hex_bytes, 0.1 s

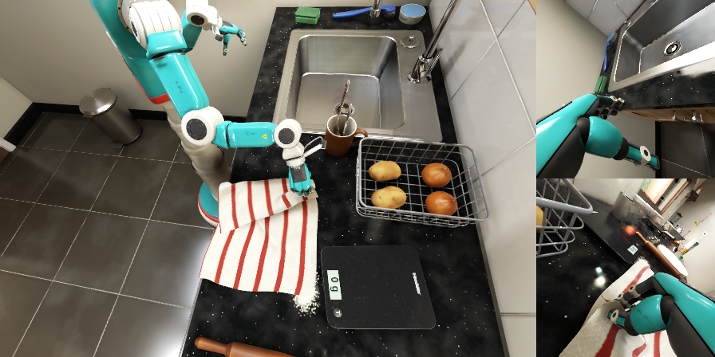R 54 574 266, 27 96 -6, 2 -7 -100, 1, tips 9 18 82, 13 28 81, 3 28 83, -8 29 80, -18 30 72. L -155 496 756, 0 100 0, -82 0 -58, 63, tips 10 8 81, 14 -69 82, 3 -70 83, -8 -70 80, -19 -69 68. Camera 625, -8 88 47, 100 9 0

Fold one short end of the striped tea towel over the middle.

8178057F07F783A800FFF800800800800800800800800800800800800800800800800800800800800800000800800800800800800800800800800800800800800800
